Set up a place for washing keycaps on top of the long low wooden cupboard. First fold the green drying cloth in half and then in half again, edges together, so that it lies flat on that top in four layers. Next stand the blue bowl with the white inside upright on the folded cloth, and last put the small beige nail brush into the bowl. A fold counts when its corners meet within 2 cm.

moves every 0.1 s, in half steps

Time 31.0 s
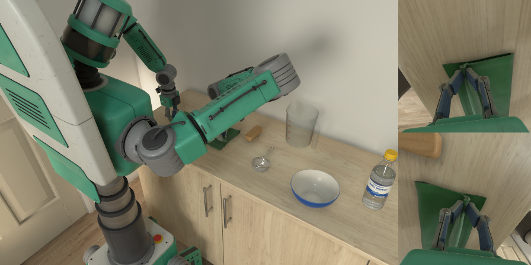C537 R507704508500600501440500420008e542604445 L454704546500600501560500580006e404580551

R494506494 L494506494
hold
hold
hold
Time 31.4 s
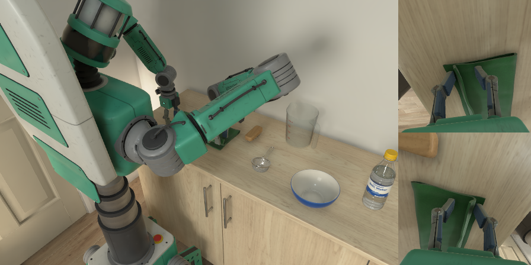C537 R507704508500600501440500420042e542604445 L454704546500600501560500580042e405580550

R496498499 L496498499
R491504490 L491506490
R484512480 L483514481
R475510470 L476510471
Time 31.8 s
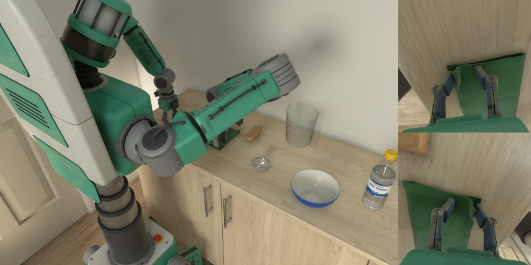C537 R505706505500600500440500420042e542604445 L452706543500600501560500580042e406580549

R470500464 L470500464
R468486459e501490490 L469486462e498478480
R472472465501500498500e503484484 L472470465501500498500e490470481
R482444479503500497500e500466477 L483442477503500497500e471454481
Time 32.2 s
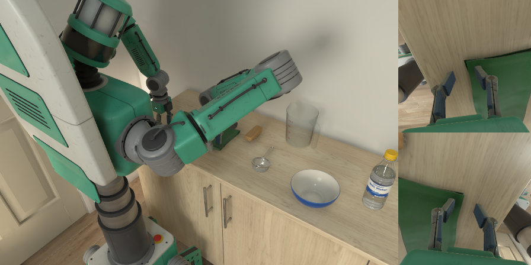C537 R499703497500600501440501420042e543601443 L446702536501600501560498580042e407575543

R493416491506500496500e497450467 L491418490506500496500e450444485
R495402496506500496500e494446462 L493404495506500496500
R494408498506500496500e493454466 L493410495506500496500
R497442501e495474479 L497444497
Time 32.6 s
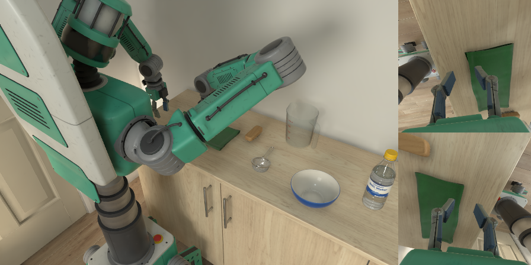C537 R498684496504600506441507420042e542590434 L445684535505600506560492580042e395562538

R498480499e498494495
Re501504503
hold
hold
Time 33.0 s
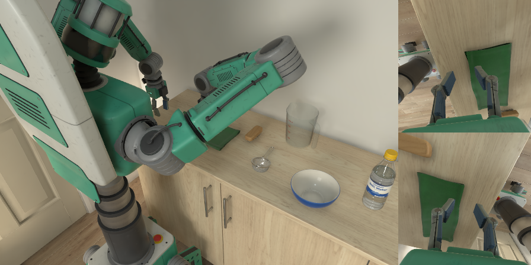C537 R499683496504600506441507420042e541589434 L445683535504600506560493580042e393561538

hold
R496494499 L496498501
hold
hold
